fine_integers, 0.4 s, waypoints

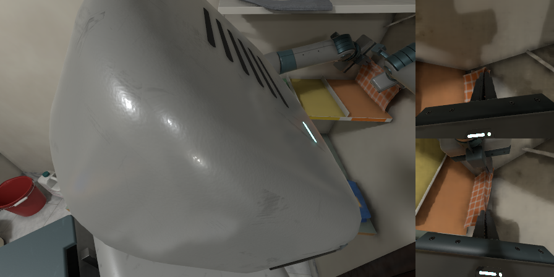R 927 96 478, 82 17 -54, 56 -42 72, 3. L 1039 248 474, 92 -5 -39, 36 -27 89, 3. Base. Camera 42 -92 834, 36 61 -71, 85 -53 -3
92707,9552,47849,20157,14156,12334,320,103891,24837,47393,17384,12771,11127,297,0,0,0

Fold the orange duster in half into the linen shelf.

92710,9568,47819,20151,14162,12327,213,103909,24837,47387,17372,12794,11129,118,21,7,2
